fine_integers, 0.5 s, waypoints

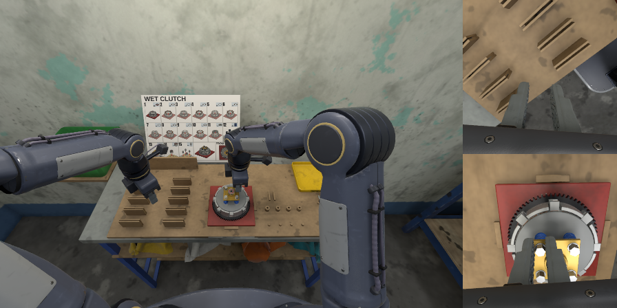R 485 -31 109, 1 0 -100, -100 -6 -1, 12. L 413 246 164, 0 0 -100, -71 -70 0, 24. Base. Camera 54 0 722, 70 -1 -72, -1 -100 0
48482,-3103,10941,-22879,21470,-60,1212,41267,24582,16362,-28968,12156,9,2383,0,0,0

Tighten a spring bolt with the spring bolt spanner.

48273,-4066,14640,-23369,20954,-57,1624,41268,24615,16353,-28966,12143,32,2383,3,18,1
